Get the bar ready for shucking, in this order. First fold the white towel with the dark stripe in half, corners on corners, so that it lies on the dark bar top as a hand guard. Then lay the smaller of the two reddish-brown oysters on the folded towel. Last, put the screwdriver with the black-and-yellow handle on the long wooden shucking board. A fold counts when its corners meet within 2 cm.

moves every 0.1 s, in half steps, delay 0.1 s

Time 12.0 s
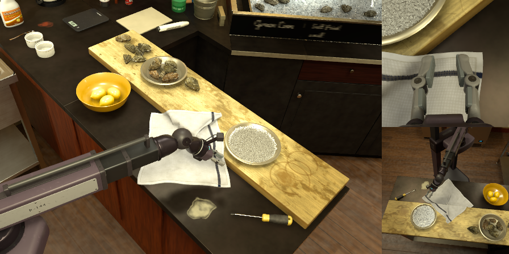C546 R544762466577563507507502400024e485730448

R479492596501500493500
R483494597501500496500
R488496598501500496500
R493498597
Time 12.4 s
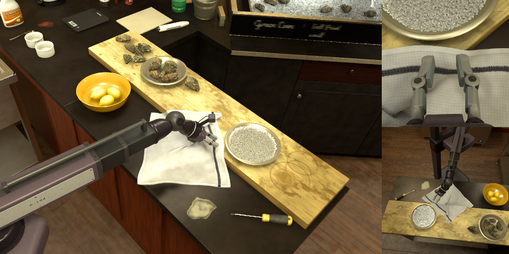C546 R539760487580559507507502400024e481730467

R500502598500498503500
R509504594
R514508591501500506500
R519512588499500507500
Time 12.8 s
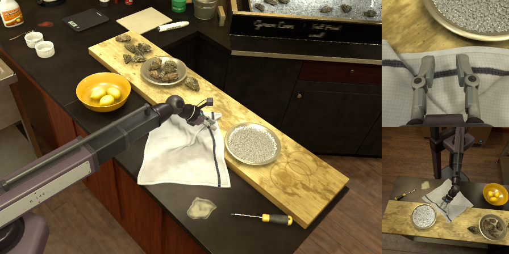C546 R539760509580559507507502400024e482730486

R523512586500500510500
R523514583500500510500
R521512579500500510500
R518510563499500507500
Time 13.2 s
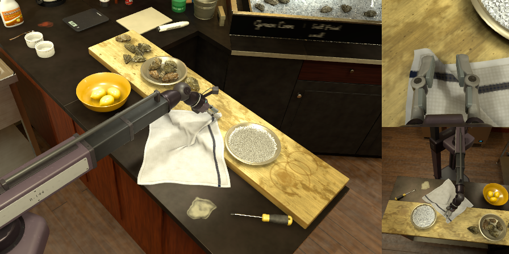C546 R544763528576565507507502400024e490730505

R513506544498500506500
R505502522500498503500
R499500507
hold
